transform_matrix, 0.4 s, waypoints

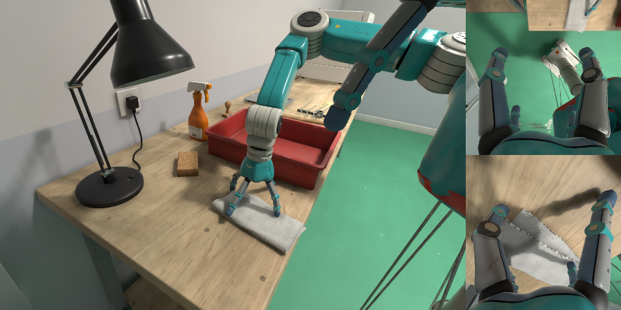R 426 -331 13, 5 5 -100, -56 83 2, 126, tips 0 -70 122, 92 0 112, 0 74 122, -94 0 111. L 418 -28 362, 0 0 -100, 0 -100 0, 126, tips 0 73 123, 73 0 123, 0 -73 123, -73 0 123. Camera 610 115 422, -23 -83 -50, -97 24 5
right matrix: -0.825 -0.563 0.045 0.426 -0.561 0.826 0.052 -0.331 -0.067 0.017 -0.998 0.013; gripper: 0.126; thumb: 0.000 -0.070 0.122; index: 0.092 0.000 0.112; middle: 0.000 0.074 0.122; ring: -0.094 0.000 0.111
left matrix: 1.000 0.000 -0.002 0.418 0.000 -1.000 0.000 -0.028 -0.002 0.000 -1.000 0.362; gripper: 0.126; thumb: 0.000 0.073 0.123; index: 0.073 0.000 0.123; middle: 0.000 -0.073 0.123; ring: -0.073 0.000 0.123

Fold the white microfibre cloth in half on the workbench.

right matrix: -0.807 -0.589 0.047 0.423 -0.587 0.808 0.047 -0.329 -0.066 0.011 -0.998 0.010; thumb: 0.000 -0.070 0.123; index: 0.096 0.000 0.108; ring: -0.097 0.000 0.108
left matrix: 1.000 0.000 -0.001 0.418 0.000 -1.000 0.000 -0.029 -0.001 0.000 -1.000 0.362
